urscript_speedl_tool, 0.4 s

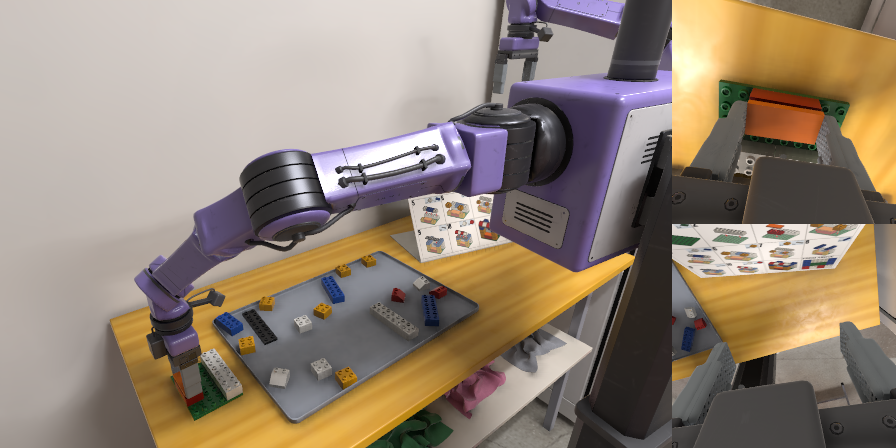R 470 166 1190, 0 100 0, 88 0 47, 94. L -289 595 598, 0 100 0, -61 1 79, 63. Base. Camera 640, -1 43 90, 100 2 0

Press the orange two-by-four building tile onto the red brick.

speedl(in_tool([0.000, 0.000, 0.000, 0.00, 0.00, 0.00]), a=5) # right
rq_move(0) # right
speedl(in_tool([0.000, 0.001, 0.011, 0.00, 0.00, 0.00]), a=5) # left
rq_move(112) # left
set_base([0.000, 0.000, 0.000])
